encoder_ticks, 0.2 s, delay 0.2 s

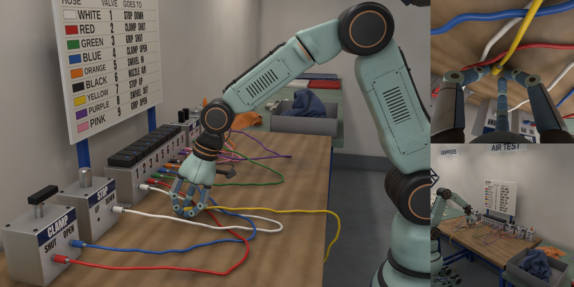R joints -9 5 110 1 32 -93, 500 88 18, 33 10 -94, -19 98 4, 20, tips 0 -34 147, 10 6 146, -8 5 147. Torso joints 73. Base. Camera 173 887 461, 28 -91 -30, -96 -29 -1
1944,2103,3303,2061,2409,991,20,0,-34,147,10,6,146,-8,5,147,73,0,0,2048

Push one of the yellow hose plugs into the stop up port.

1946,2089,3323,2063,2405,988,21,0,-34,147,9,6,146,-8,5,147,73,0,0,2048
